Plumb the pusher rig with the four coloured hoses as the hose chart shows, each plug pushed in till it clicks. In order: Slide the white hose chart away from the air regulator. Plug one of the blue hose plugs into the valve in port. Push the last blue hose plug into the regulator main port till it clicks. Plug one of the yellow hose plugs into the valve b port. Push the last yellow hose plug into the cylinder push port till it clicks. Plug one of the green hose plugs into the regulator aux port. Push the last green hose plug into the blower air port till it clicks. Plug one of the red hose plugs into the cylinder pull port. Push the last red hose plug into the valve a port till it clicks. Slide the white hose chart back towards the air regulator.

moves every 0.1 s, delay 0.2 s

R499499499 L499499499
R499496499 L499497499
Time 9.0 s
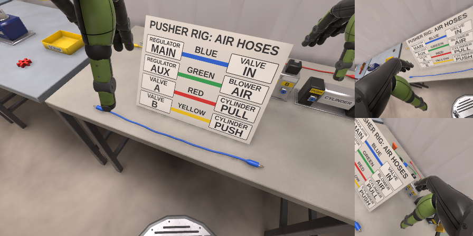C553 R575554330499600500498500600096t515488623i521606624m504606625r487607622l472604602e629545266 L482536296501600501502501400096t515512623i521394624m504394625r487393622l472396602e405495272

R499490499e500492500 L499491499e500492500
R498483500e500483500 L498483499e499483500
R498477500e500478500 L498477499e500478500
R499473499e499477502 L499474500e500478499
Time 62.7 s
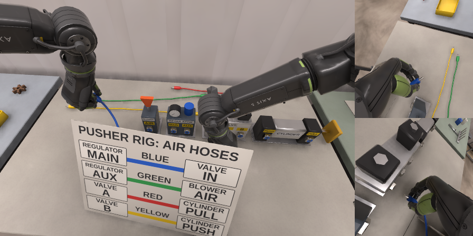C553 R532638320469595503595531491009t514535624i524560626m506560625r490543556l478542551e582541310 L440593340513585551566455560010t514465624i524440625m505440624r490457556l478458551e397520287

hold
hold
hold
hold
Rt502527489m499487494
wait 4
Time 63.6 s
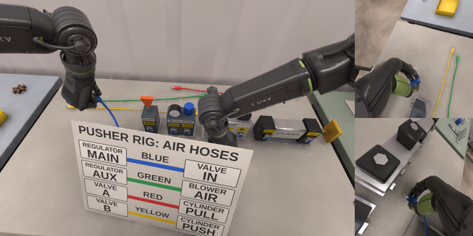C553 R532638320469595503595531491010t514535624i524560626m506560625r490543556l478542551e582541310 L440593340513585551566455560010t514465624i524440625m505440624r490457556l478458551e397520287

hold
hold
hold
hold
hold
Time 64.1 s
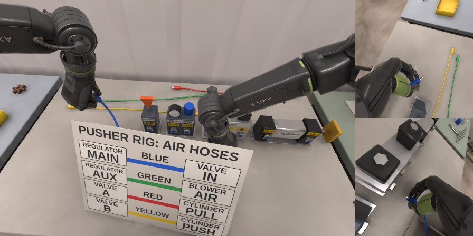C553 R532638320469595503595531491010t514535624i524560626m506560625r490543556l478542551e582541310 L440593340513585551566455560010t514465624i524440625m505440624r490457556l478458551e397520287

hold
hold
hold
hold
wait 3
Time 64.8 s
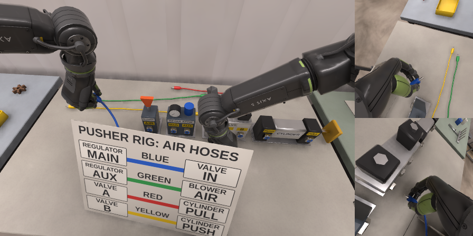C553 R532638320469595503595531491010t514535624i524560626m506560625r490543556l478542551e582541310 L440593340513585551566455560010t514465624i524440625m505440624r490457556l478458551e397520287

hold
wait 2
Lt503472488i497514495
hold
Rt503527489i498486494
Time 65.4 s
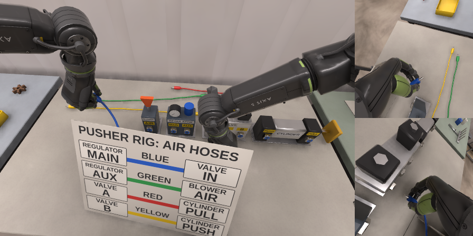C553 R532638320469595503595531491010t514535624i524560626m506560625r490543556l478542551e582541310 L440593340513585551566455560010t514465624i523440625m505440624r490457556l478458551e397520287

hold
hold
hold
hold
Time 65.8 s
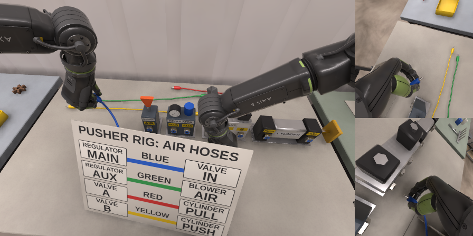C553 R532638320469595503595531491010t515535624i525559625m506559625r490543556l478542551e582541310 L440593340513585551566455560010t514465624i522440625m505440624r490457556l478458551e397520287

hold
hold
hold
hold
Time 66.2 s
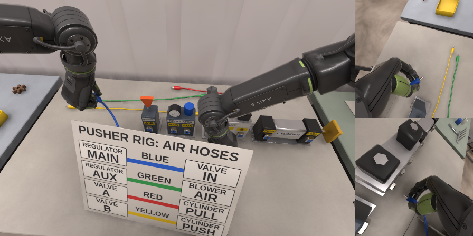C553 R532638320469595503595531491010t515535624i525559625m506559625r490543556l478542551e582541310 L440593340513585551566455560010t514465624i522440625m505440624r490457556l478458551e397520287

hold
hold
hold
Rt504528488i497487495
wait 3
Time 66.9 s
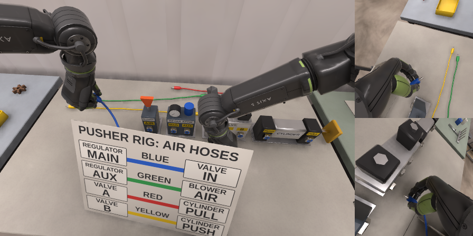C553 R532638320469595503595531491010t515535624i524559625m506559625r490543556l478542551e582541310 L440593340513585551566455560010t514465624i522440625m505440624r490457556l478458551e397520287

hold
hold
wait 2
Li499513495m501513494
hold
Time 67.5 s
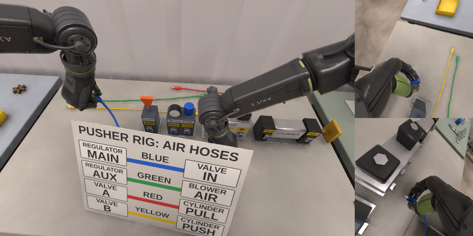C553 R532638320469595503595531491010t515535624i524559625m506559625r490543556l478542551e582541310 L440593340513585551566455560010t514465624i522440625m505440624r490457556l478458551e397520287

hold
hold
hold
hold
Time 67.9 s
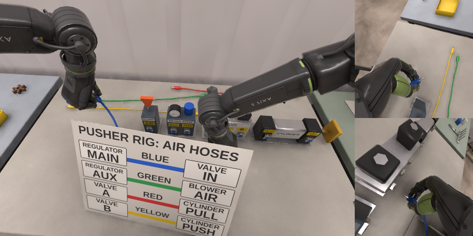C553 R532638320469595503595531491010t515535624i524559625m506559625r490543556l478542551e582541310 L440593340513585551566455560010t514465624i523441625m507440625r490457556l478458551e397520287

hold
hold
hold
hold
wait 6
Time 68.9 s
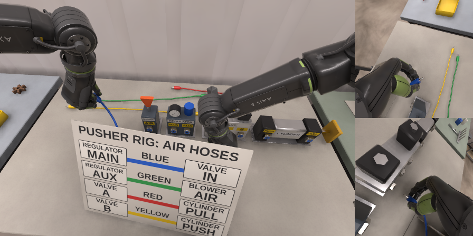C553 R532638320469595503595531491010t516535624i524559625m506559625r490543556l478542551e582541310 L440593340513585551566455560010t514465624i523441625m507440625r490457556l478458551e397520287

Lt505472488
hold
hold
hold
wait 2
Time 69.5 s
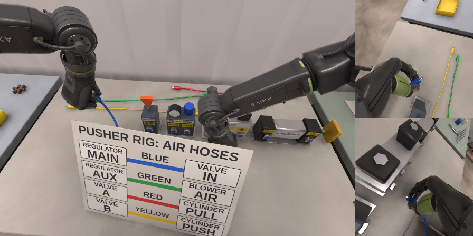C553 R532638320469595503595531491010t516535625i524559625m506559625r490543556l478542551e582541310 L440593340513585551566455560010t515465624i523440625m507440625r490457556l478458551e397520287

hold
Rt502528488
hold
hold
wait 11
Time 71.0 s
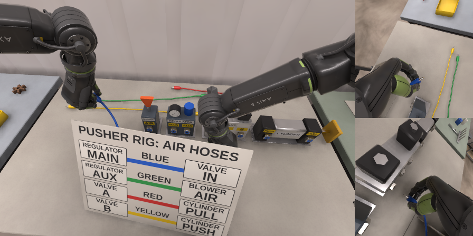C553 R532638320469595503595531491009t515535624i524559625m506559625r490543556l478542551e582541310 L440593340513585551566455560010t515465624i523440625m507440625r490457556l478458551e397520287

hold
hold
hold
hold
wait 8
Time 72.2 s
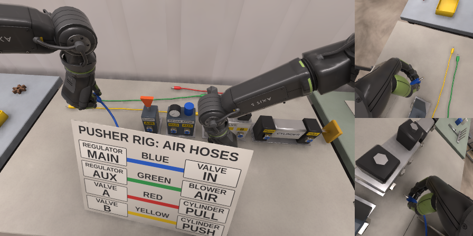C553 R532638320469595503595531491009t515535624i524559625m506559625r490543556l478542551e582541310 L440593340513585551566455560010t515465624i523440625m507440625r490457556l478458551e397520287

Lt505472487i498512495
hold
hold
hold
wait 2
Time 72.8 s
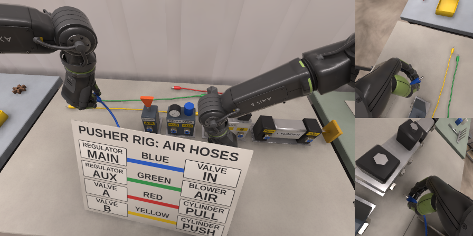C553 R532638320469595503595531491009t515535624i524559625m506559625r490543556l478542551e582541310 L440593340513585551566455560009t516464624i523439625m507440625r490457556l478458551e397520287

Rt501528488i497486495m500489495
hold
hold
hold
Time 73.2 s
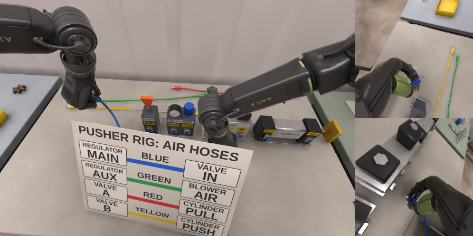C553 R532638320469595503595531491010t515535624i524560625m506559625r490543556l478542551e582541310 L440593340513585551566455560009t516464624i523439625m507440625r490457556l478458551e397520287

hold
hold
hold
Lt503473489m498514493
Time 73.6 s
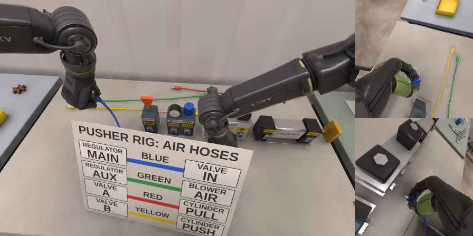C553 R532638320469595503595531491010t515535624i524559625m506559625r490543556l478542551e582541310 L440593340513585551566455560009t516464624i523439625m507440625r490457556l478458551e397520287

hold
hold
hold
hold
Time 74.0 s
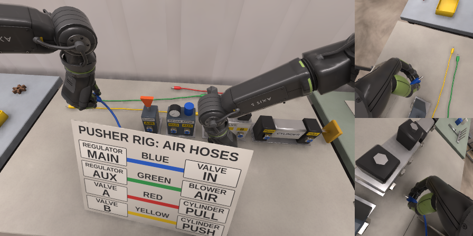C553 R532638320469595503595531491010t515535624i524559625m506559625r490543556l478542551e582541310 L440593340513585551566455560010t516464624i523439625m506440625r490457556l478458551e397520287

hold
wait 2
Lt502473488
hold
hold
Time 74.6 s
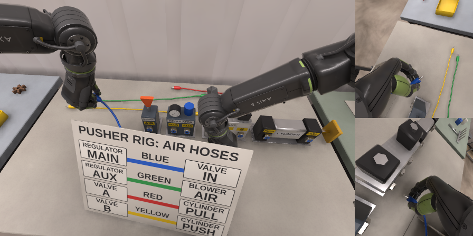C553 R532638320469595503595531491010t515535624i524559625m506559625r490543556l478542551e582541310 L440593340513585551566455560010t516464624i523439625m506440625r490457556l478458551e397520287

hold
hold
hold
hold
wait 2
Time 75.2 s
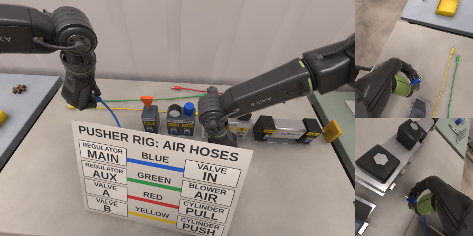C553 R532638320469595503595531491010t515535624i524559625m506559625r490543556l478542551e582541310 L440593340513585551566455560010t516464624i523439625m506440625r490457556l478458551e397520287

hold
Lt501473488
R501499500t503528488m499488494
R501499503500499500500
R502499507499499500500
R503499512499498500500
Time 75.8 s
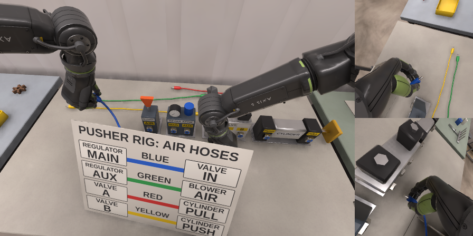C553 R532638321470595502595531492010t515535624i524559625m506559625r490543556l478542551e582541310 L440593340513585551566455560010t515464624i523439625m506440625r490457556l478458551e397520287

R504500514499498500500
R504500512499499501500
R503499508499499501500
Re496496501
